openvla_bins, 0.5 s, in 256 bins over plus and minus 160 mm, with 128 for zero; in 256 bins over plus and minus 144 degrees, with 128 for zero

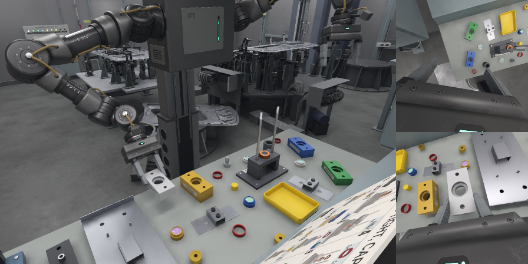R -134 138 726, 45 87 -20, -80 29 -53, 52. L 502 -248 843, 6 98 21, -99 8 -11, 110. Base. Camera 528, -2 -89 -45

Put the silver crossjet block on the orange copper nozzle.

174 60 110 127 113 121 98 128 128 128 128 128 128 255 128 128 128
